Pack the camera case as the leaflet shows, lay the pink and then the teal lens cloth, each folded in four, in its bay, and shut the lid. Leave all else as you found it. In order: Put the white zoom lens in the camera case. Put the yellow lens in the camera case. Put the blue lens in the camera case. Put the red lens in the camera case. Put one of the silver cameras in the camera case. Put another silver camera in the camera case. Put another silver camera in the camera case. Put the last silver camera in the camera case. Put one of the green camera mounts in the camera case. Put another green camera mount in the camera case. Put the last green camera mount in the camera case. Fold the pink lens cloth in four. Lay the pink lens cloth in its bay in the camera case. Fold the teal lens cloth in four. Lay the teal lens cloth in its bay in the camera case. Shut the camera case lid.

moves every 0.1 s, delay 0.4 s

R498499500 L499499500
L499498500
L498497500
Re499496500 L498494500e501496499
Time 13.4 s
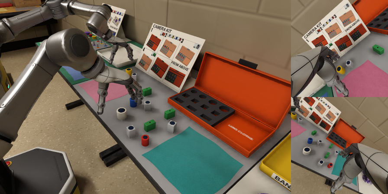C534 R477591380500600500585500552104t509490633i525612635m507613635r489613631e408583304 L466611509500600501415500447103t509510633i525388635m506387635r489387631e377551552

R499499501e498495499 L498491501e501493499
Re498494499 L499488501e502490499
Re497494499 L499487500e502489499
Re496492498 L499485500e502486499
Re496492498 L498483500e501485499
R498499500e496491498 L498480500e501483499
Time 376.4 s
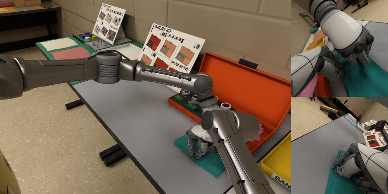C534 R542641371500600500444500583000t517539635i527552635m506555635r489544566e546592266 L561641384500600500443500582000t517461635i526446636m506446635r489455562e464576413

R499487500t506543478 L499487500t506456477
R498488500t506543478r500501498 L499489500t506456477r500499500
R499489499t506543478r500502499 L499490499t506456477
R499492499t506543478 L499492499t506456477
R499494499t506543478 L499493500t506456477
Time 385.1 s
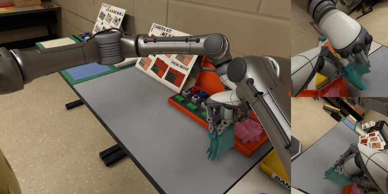C534 R552602359506600492442509581000t517539635i527553635m506554635r489547560e553569261 L570602372507599492441510580000t517461635i527447636m506446635r489453560e469558411

R511496486t506543477 L509495486498500498500t506456477
R509497488498500499500t506543477 L507497488499499498500t506456477
R507496490498500499500t506543477 L505498491499499498500t506456477
R504497492t506543477 L504497494t506456477
R502498495499500499500t506543477 L502497496499500499500t506456477
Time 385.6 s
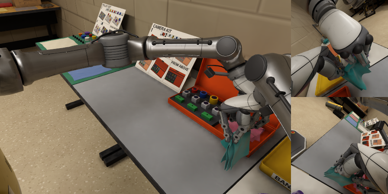C534 R558600351509599488441515580000t517539635i527553635m506554635r489547560e554565256 L577601364509599488441515579000t517461635i527447636m506446635r489453560e473557405

Rt506543477 Lt506456477
Rt506543477 Lt506456477
Rt506543477 Lt506456477
Rt506543477 Lt506456477
Rt506543477 Lt506456477
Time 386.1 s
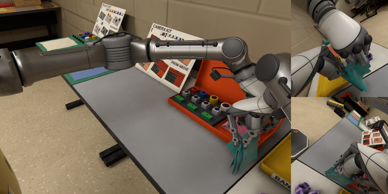C534 R562600346510599486442517579000t517539635i527553635m506554635r489547560e555564253 L580600359511598487441517579000t517461635i527447636m506446635r489453560e476558401

Rt506543477 Lt506456477
Rt506543477 Lt506456477
Rt506543477 Lt506456477
Rt506543477 L497499500t506456477
Rt506543477 Lt506456477
